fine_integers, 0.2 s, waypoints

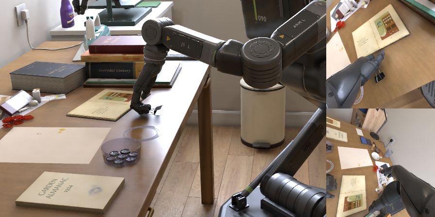R 545 -237 1039, 0 0 -100, 100 0 0, 96, tips 15 -12 123, 21 106 124, 4 106 125, -13 107 122, -28 104 102. L 477 -50 768, -30 31 -90, -66 62 43, 0, tips 65 -95 80, 23 -80 105, 5 -76 104, -13 -78 106, -31 -68 91. Camera 1223 1179 1306, -49 -80 -35, -84 54 -6
54470,-23681,103887,-22217,-22195,-14,9600,1493,-1193,12310,2112,10563,12425,394,10616,12531,-1256,10666,12163,-2816,10434,10224,47710,-5028,76812,11480,-26862,-6184,0,6454,-9533,8013,2279,-8025,10457,465,-7600,10419,-1346,-7812,10609,-3148,-6847,9145

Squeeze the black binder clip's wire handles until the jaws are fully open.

54695,-23659,103801,-22218,-22190,-1,9600,1493,-1193,12310,2112,10562,12425,393,10616,12531,-1256,10666,12164,-2816,10434,10224,46957,-4409,74660,11161,-26319,-6971,0,6455,-9530,8014,2274,-8088,10540,564,-10357,11430,-1357,-7868,10640,-3150,-6835,9141
